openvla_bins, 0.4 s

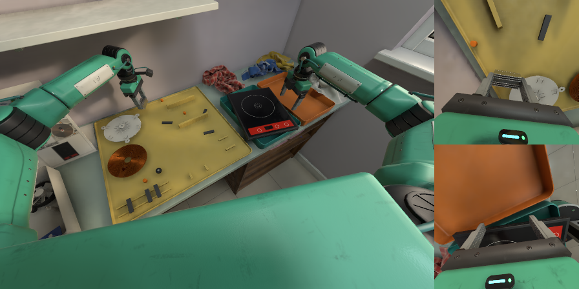R 349 -217 711, 0 55 83, 26 81 -53, 100. L -370 -209 712, 0 55 84, -2 84 -55, 57. Base. Camera 1359, 0 -55 -84

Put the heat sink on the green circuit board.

128 128 128 128 128 128 232 91 185 80 129 143 151 110 128 128 128
